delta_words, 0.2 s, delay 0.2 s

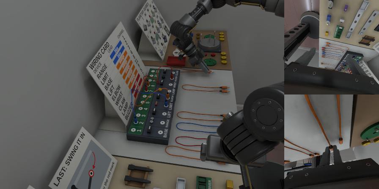R 295 702 1049, 60 77 -22, 34 0 94, 11. L 171 496 339, 10 91 41, -97 0 23, 100. Base. Camera 739, -5 63 78, 100 8 0

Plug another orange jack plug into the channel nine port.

R left 44 up 72 near 15 tipaway 6 cw 1 tipleft 15 close 11 L right 1 up 1 tipaway 0 B500500500
